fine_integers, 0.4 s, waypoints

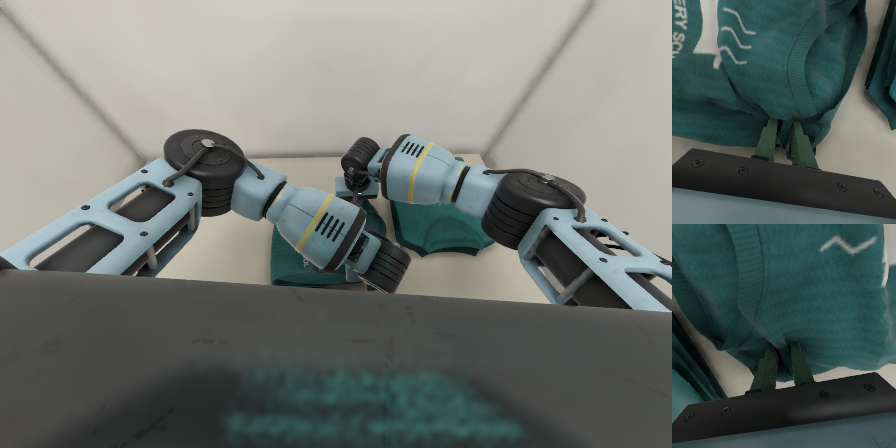R 554 -21 822, 11 2 -99, -14 99 0, 19. L 353 -55 824, 34 5 -94, 14 -99 0, 19. Base. Camera 140 5 1374, 53 4 -85, 7 -100 0
55412,-2092,82164,-2086,30237,176,1948,35319,-5479,82351,-30580,-2137,-5398,1922,0,0,0

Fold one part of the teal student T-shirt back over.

55539,-2648,81708,-2087,30274,56,860,35427,-5876,81992,-30605,-2162,-5386,825,-5,-7,-4
